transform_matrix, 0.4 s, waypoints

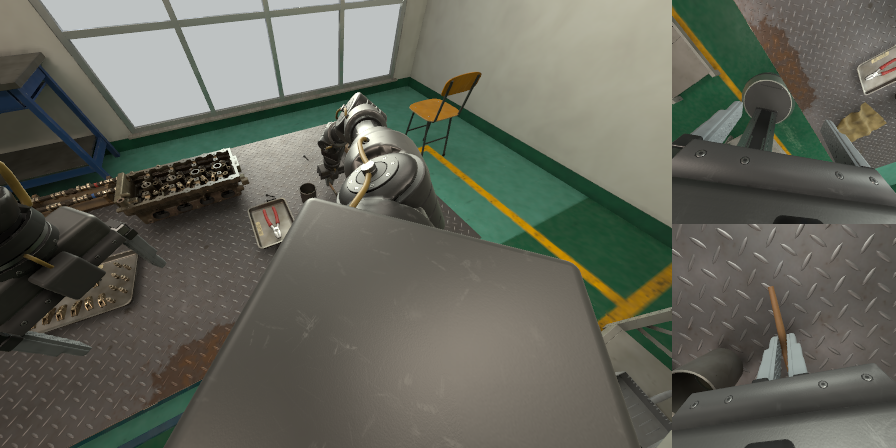R 356 -807 36, 15 -15 -98, -71 -70 0, 10. L 380 -77 453, 0 0 -100, 0 -100 0, 110. Camera 75 -72 751, 19 -57 -79, -95 -32 0
right matrix: 0.683 -0.715 0.149 0.356 -0.699 -0.699 -0.151 -0.807 0.213 -0.001 -0.977 0.036; gripper: 0.010
left matrix: 1.000 0.000 -0.001 0.380 0.000 -1.000 0.002 -0.077 -0.001 -0.002 -1.000 0.453; gripper: 0.110

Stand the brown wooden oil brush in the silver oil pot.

right matrix: 0.518 -0.809 0.278 0.386 -0.659 -0.584 -0.474 -0.783 0.546 0.062 -0.836 0.144; gripper: 0.007
left matrix: 1.000 0.000 0.000 0.380 0.000 -1.000 0.000 -0.076 0.000 0.000 -1.000 0.453
